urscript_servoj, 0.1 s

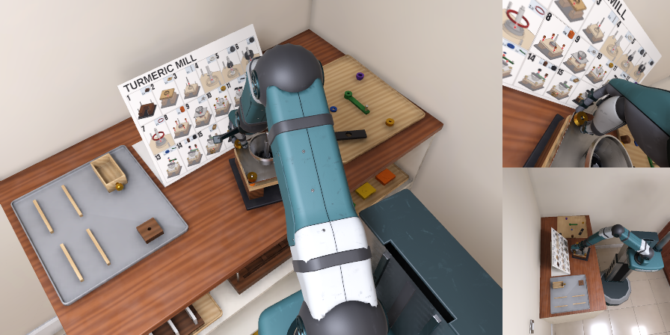R joints 106 54 95 -6 -1, -95 -606 103, -1 0 -100, -26 -96 0, 1, tips 3 35 124, 27 58 126, 7 43 70. Torso joints 861. Base. Camera 261 133 1029, -29 -55 -78, -88 48 -1
servoj([1.8454, 0.9379, 1.6601, -0.1048, -0.0097])
rq_move(253)
set_thumb([0.003, 0.035, 0.124])
set_index([0.027, 0.058, 0.126])
set_middle([0.007, 0.043, 0.070])
set_torso([0.861])
set_base([0.000, 0.000, 0.0000])

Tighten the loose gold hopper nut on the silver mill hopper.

servoj([1.8452, 0.9372, 1.6622, -0.1053, -0.0100])
rq_move(255)
set_thumb([0.014, 0.044, 0.123])
set_index([0.022, 0.047, 0.121])
set_base([0.000, 0.000, -0.0002])
